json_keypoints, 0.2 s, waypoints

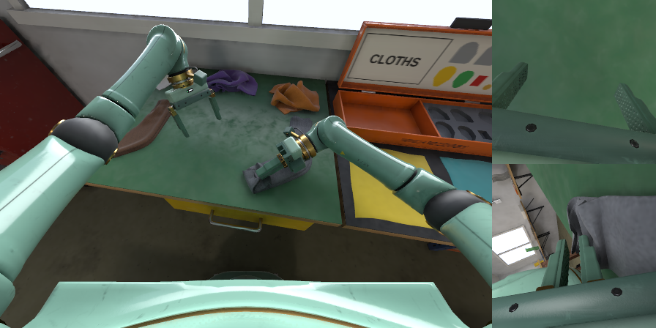R 422 -46 837, -35 83 -42, 17 -39 -91, 14. L 578 138 876, -33 -26 -91, -64 77 1, 109. Base. Head 0 57. Camera 169 0 1280, 54 0 -84, 0 -100 0
{"right": {"points": [464.4, -145.8, 888.0, 419.2, -39.0, 852.6, 424.9, -52.4, 821.6]}, "left": {"points": [617.3, 169.4, 985.3, 536.6, 187.2, 877.0, 619.2, 88.3, 875.9]}, "base": [0.0, 0.0, 0.000], "head": [0.001, 0.999]}

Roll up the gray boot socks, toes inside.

{"right": {"points": [464.1, -147.0, 888.9, 418.7, -40.1, 854.1, 424.5, -53.4, 822.9]}, "left": {"points": [617.3, 169.4, 985.2, 536.6, 187.2, 876.9, 619.2, 88.3, 875.8]}, "base": [0.0, -0.1, 0.000], "head": [0.004, 0.997]}
